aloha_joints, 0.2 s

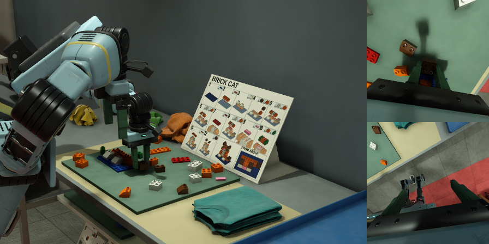R joints 27 125 47 120 -40 101 -129, 317 -294 1139, 0 0 -100, 0 -100 0, 110. L joints 124 35 -95 101 -89 86 -14, 521 151 842, 0 0 -100, -98 -19 0, 31. Torso joints 331. Base. Camera -59 -1663 1613, 36 88 -31, 92 -38 -1
[2.165, 0.609, -1.651, 1.757, -1.558, 1.505, -0.237, 0.28, 0.477, 2.174, 0.812, 2.089, -0.692, 1.757, -2.249, 1.00, 0.331, 0.000, 0.000, 0.000]

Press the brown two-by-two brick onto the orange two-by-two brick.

[2.201, 0.684, -1.626, 1.808, -1.522, 1.548, -0.262, 0.00, 0.476, 2.177, 0.813, 2.089, -0.690, 1.756, -2.248, 1.00, 0.331, 0.000, 0.000, 0.000]
